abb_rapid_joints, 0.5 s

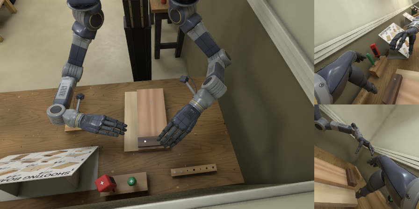R joints 49 42 -50 75 111 -73 -74, 545 -128 155, 23 69 -68, 23 65 73, 96, tips 16 -12 123, 21 104 125, 4 107 125, -13 106 122, -28 104 102. L joints 42 61 -60 85 85 -51 -20, 604 79 218, 24 -48 -85, -63 59 -51, 96, tips 15 12 123, 21 -106 124, 4 -106 126, -12 -106 122, -28 -105 102. Torso joints 601. Base. Camera 790 1 819, -45 7 -89, 12 99 2
T_ROB_R: MoveAbsJ [48.6,41.9,-49.6,75.3,110.7,-72.7,-73.7], vmax, fine, tool0;
T_ROB_R: g_MoveTo 96.0;
T_ROB_R: Set_thumb [15.6,-12.4,122.9];
T_ROB_R: Set_index [21.3,104.0,124.8];
T_ROB_R: Set_middle [3.5,106.6,125.4];
T_ROB_R: Set_ring [-12.9,106.2,121.8];
T_ROB_R: Set_little [-28.2,104.4,102.2];
T_ROB_L: MoveAbsJ [42.1,60.7,-60.0,85.5,84.8,-50.6,-19.6], vmax, fine, tool0;
T_ROB_L: g_MoveTo 96.0;
T_ROB_L: Set_thumb [15.0,12.2,123.0];
T_ROB_L: Set_index [21.2,-105.8,124.2];
T_ROB_L: Set_middle [4.1,-106.0,125.6];
T_ROB_L: Set_ring [-12.5,-106.3,122.1];
T_ROB_L: Set_little [-27.7,-104.7,102.0];
Set_torso [601.0];
Set_base [0.0,0.0,0.0];

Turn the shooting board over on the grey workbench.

T_ROB_R: MoveAbsJ [37.3,47.3,-47.5,56.1,118.7,-75.0,-87.2], vmax, fine, tool0;
T_ROB_R: Set_thumb [15.6,-12.6,123.3];
T_ROB_R: Set_index [21.3,106.1,124.5];
T_ROB_R: Set_middle [3.6,106.8,125.4];
T_ROB_R: Set_ring [-12.8,106.4,121.7];
T_ROB_R: Set_little [-28.0,103.8,102.9];
T_ROB_L: MoveAbsJ [37.6,51.3,-50.3,66.6,109.4,-63.4,-65.4], vmax, fine, tool0;
T_ROB_L: Set_thumb [15.2,11.8,123.2];
T_ROB_L: Set_index [21.1,-105.9,124.3];
T_ROB_L: Set_middle [4.2,-106.1,125.6];
T_ROB_L: Set_ring [-12.5,-106.5,122.1];
T_ROB_L: Set_little [-27.7,-104.9,102.1];
